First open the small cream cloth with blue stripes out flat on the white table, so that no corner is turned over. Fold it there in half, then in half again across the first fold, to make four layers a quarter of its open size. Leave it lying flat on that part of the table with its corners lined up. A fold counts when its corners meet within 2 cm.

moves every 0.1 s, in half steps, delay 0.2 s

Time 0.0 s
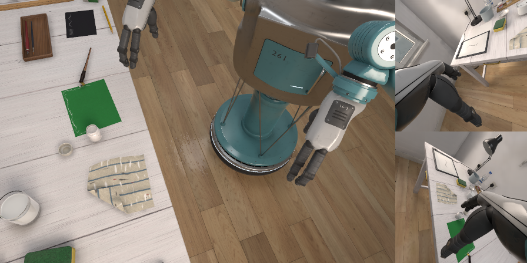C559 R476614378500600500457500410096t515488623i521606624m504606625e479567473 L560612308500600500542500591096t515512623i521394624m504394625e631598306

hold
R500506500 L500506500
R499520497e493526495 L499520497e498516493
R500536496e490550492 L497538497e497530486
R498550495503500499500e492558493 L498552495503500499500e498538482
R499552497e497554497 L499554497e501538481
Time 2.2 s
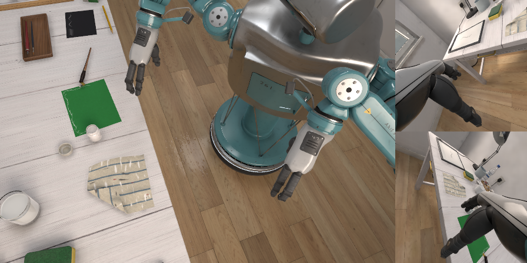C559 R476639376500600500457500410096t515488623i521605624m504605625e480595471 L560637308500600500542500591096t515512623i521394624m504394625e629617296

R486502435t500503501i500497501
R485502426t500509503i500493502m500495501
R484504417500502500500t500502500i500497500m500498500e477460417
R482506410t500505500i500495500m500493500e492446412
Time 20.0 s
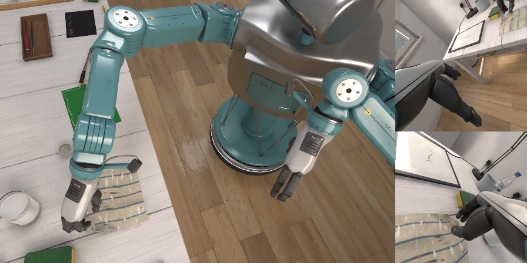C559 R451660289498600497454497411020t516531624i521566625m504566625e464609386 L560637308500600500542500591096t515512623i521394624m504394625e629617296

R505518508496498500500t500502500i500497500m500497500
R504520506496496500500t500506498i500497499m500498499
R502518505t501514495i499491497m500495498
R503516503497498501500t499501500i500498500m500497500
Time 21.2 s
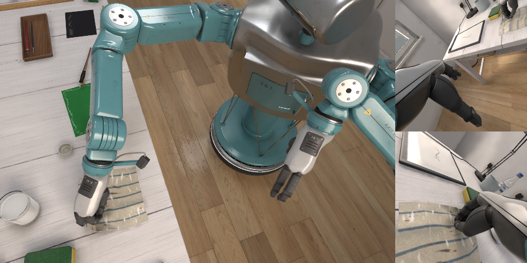C559 R453666292497600493457492410000t516543622i521555624m504557625e461611390 L560637308500600500542500591096t515512623i521394624m504394625e629617296

R497502490504498500500t500492502
R495504490505500498500t500489501i500506500m500506500
R496506492t500495501i500501500m500501500
R496506492503500499500t500489501i500506500m500506500
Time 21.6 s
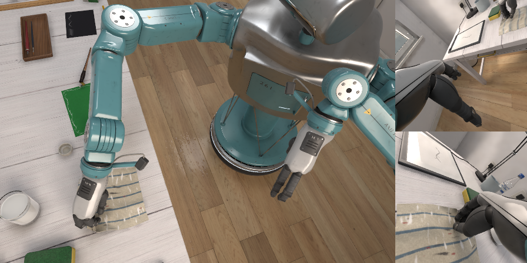C559 R452666290497600495458494410007t515537624i521560625m504560625e462611387 L560637308500600500542500591096t515512623i521394624m504394625e629617296

R496506492503500499500t500492501i500502500m500501500
R495506492t500486501i500507500m500507500
R496506494t500485501i500507501m500507500
R497506497t500485500i500506500
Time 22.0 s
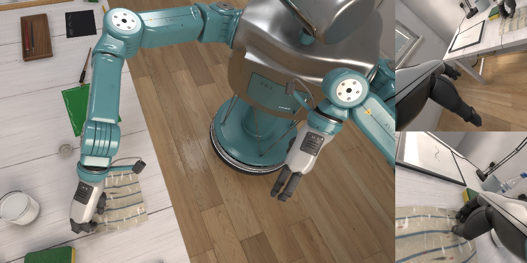C559 R452665288498600496457496410019t515530624i521564625m504564625e464612385 L560637308500600500542500591096t515512623i521394624m504394625e629617296

Rt500488500
Rt500491500
hold
Rt500501501i500498500m500499500
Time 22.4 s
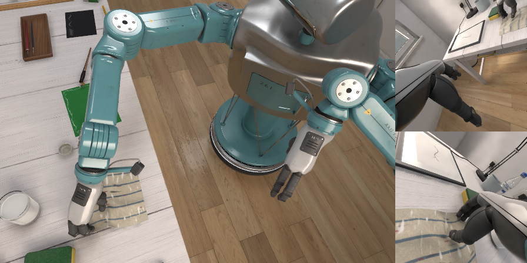C559 R451665288498600496457496410037t515518624i521570625m504570625e464612385 L560637308500600500542500591096t515512623i521394624m504394625e629617296

Rt501512499i500494499m500496499
Rt502522496i499488497m500493498
Rt502525494i499487496m500493497
R500504500500500500500t501515497i500492498m500494499
R500500500t500501500i500499500m500497500
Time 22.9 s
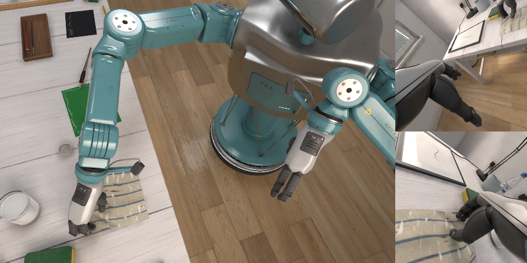C559 R451666288498600497457496410017t516532622i521562623m504565624e464612385 L560637308500600500542500591096t515512623i521394624m504394625e629617296

Rt499493503i500503502m500499501
Rt499492503i500503502m500500501
Rt499494502i500503502
Rt499495502
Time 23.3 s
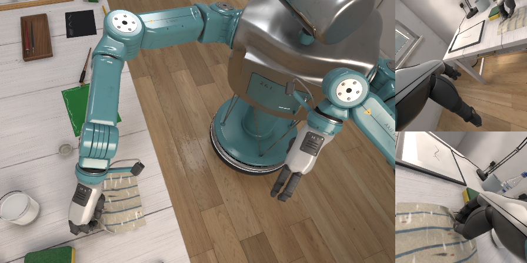C559 R451666288498600496457496410008t516537621i521559623m504561624e464612385 L560637308500600500542500591096t515512623i521394624m504394625e629617296

hold
Rt500496502
hold
R500504500t500496501m500500501
Rm500499501
R499504497t500495501i500502501m500501501
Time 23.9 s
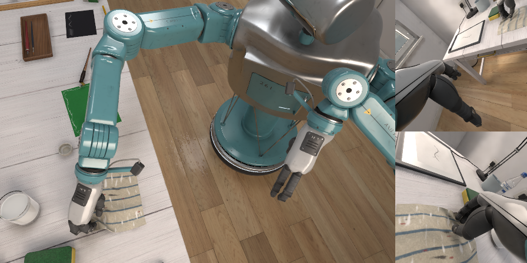C559 R451666288498600496457496410013t516533624i521561625m504562625e464612385 L560637308500600500542500591096t515512623i521394624m504394625e629617296

R498504495t500497501
R498502495t500492501i500508501m500508500
R498504495t500495501m500506500
R496504492503500499500t500493500m500506500
R496504492t500487500i500508500m500508500
